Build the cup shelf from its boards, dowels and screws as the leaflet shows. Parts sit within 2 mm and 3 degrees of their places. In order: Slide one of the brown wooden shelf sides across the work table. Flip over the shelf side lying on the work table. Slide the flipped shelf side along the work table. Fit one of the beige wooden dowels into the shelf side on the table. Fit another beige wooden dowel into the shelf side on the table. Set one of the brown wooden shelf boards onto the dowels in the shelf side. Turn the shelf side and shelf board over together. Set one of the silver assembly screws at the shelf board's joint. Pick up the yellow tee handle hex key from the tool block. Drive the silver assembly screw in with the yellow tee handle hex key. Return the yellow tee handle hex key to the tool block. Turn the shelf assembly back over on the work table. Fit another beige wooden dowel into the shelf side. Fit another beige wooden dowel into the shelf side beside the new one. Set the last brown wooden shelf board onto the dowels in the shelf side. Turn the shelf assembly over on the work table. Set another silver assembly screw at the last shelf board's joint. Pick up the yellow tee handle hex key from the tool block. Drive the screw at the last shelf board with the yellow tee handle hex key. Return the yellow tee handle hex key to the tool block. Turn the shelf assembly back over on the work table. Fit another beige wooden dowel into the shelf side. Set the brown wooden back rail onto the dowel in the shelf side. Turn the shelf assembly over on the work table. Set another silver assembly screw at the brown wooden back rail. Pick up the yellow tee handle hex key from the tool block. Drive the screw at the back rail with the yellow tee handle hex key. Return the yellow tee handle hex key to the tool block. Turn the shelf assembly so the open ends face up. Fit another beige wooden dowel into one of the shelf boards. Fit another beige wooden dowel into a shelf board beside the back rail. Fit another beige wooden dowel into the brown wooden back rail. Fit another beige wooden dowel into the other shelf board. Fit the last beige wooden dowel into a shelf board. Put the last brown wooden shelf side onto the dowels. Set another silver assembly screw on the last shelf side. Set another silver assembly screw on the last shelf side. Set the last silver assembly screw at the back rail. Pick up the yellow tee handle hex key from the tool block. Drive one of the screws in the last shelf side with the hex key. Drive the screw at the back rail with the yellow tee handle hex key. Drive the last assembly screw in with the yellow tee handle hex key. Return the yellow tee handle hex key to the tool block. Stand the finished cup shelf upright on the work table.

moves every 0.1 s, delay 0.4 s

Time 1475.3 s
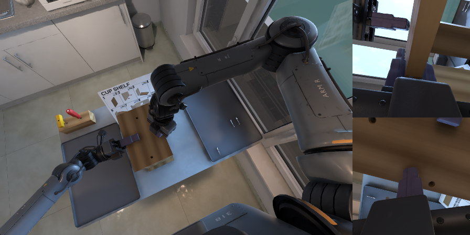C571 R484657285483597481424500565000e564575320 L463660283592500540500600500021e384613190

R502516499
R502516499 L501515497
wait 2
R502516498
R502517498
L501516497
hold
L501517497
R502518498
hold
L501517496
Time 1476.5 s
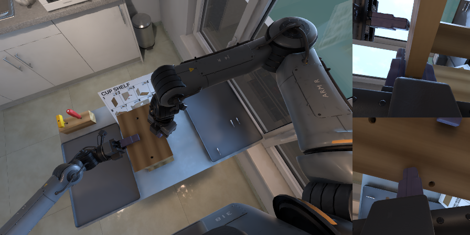C572 R483654280483597481424499565000e564572314 L462657277592500540500600500021e383610184

R503518498 L501518496
R503519498 L501519496
hold
R503519498
hold
hold
L501519496
hold
R503520497 L501520496
hold
hold
R503520497
Re499509499 L501520496
L501521496
R503521497
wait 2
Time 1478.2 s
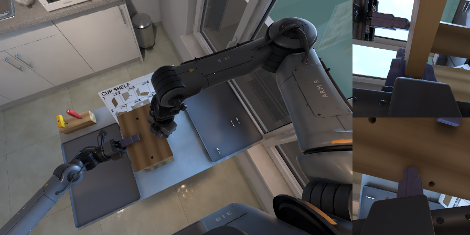C572 R483654280483597482424499565000e564572314 L462657277592500540500600500021e383610184

R503517497 L501519496
R502514497 L500517496
R501508498 L500514497
R501502499 L500510498
R503495500 L500507499
R505487501 L500503499
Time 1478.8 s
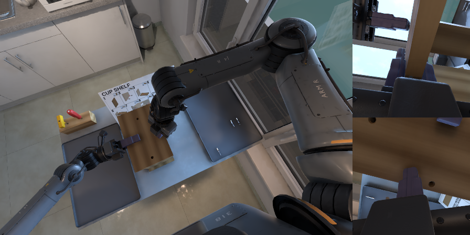C572 R483655280483597482424499565000e564573314 L462658277592500540500600501021e383611184

R505484503 L500501500
R506487503 L500499500
R504493501
hold
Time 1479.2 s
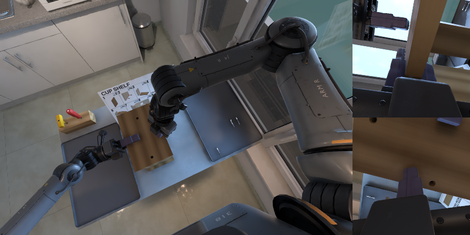C571 R484653286483597481424500565000e564571320 L463657284592500540500600500021e384610190

hold
hold
hold
hold
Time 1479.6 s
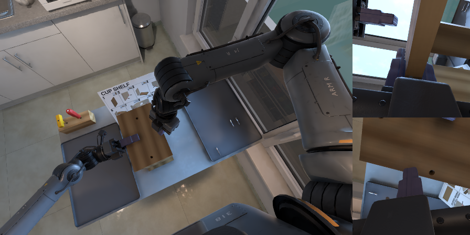C571 R487651286483597481424499565000e568572320 L463661283592500540500600500021e384614190

R499503501
hold
R500502500
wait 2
R503498501500502499500e500491500 Le499501500
